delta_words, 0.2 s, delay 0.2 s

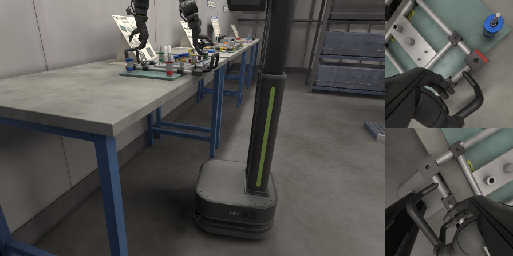R 83 99 1216, 86 51 2, -51 85 10, 38, tips 12 14 105, 20 64 105, 6 65 105, -8 34 55, -18 33 50. L -294 92 1303, -66 69 30, -69 -71 13, 37, tips 12 -14 105, 20 -64 106, 5 -64 106, -9 -34 55, -18 -32 50. Base. Camera 1071, 1 39 92, 100 -3 0

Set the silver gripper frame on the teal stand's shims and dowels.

R right 7 down 12 near 19 tipnear 1 cw 7 tipright 1 open 1t500500500m500500500r500500500l500500499 L left 6 down 14 away 21 cw 7 tipright 1 open 1t500500500i500500500m500500500r500500500l500500500 B500500500
